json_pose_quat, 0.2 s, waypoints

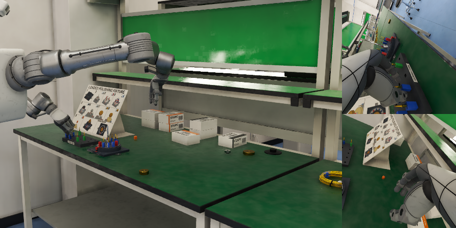R 661 -395 242, -5 8 -100, 75 66 2, 40, tips 14 23 134, 26 79 135, 7 79 135, -11 43 71. L 563 76 47, 45 -23 -86, 32 94 -9, 10, tips 15 -32 134, 17 -70 135, 7 -47 80, -11 -43 71. Base. Camera -944 -1372 515, 86 47 -18, 48 -88 0
{"right": {"position": [0.661, -0.395, 0.242], "rotation": [0.038, -0.409, -0.911, -0.028], "gripper": 0.040, "thumb": [0.014, 0.023, 0.134], "index": [0.026, 0.079, 0.135], "middle": [0.007, 0.079, 0.135], "ring": [-0.011, 0.043, 0.071]}, "left": {"position": [0.563, 0.076, 0.047], "rotation": [0.247, 0.145, 0.955, -0.084], "gripper": 0.010, "thumb": [0.015, -0.032, 0.134], "index": [0.017, -0.070, 0.135], "middle": [0.007, -0.047, 0.080], "ring": [-0.011, -0.043, 0.071]}, "base": [0.000, 0.000, 0.000]}

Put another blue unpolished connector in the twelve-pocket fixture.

{"right": {"position": [0.661, -0.396, 0.242], "rotation": [0.037, -0.409, -0.911, -0.027], "thumb": [0.014, 0.022, 0.133], "middle": [0.007, 0.078, 0.135], "ring": [-0.011, 0.043, 0.070]}, "left": {"position": [0.562, 0.075, 0.043], "gripper": 0.011, "thumb": [0.016, -0.032, 0.134], "index": [0.016, -0.071, 0.135], "ring": [-0.011, -0.044, 0.070]}}
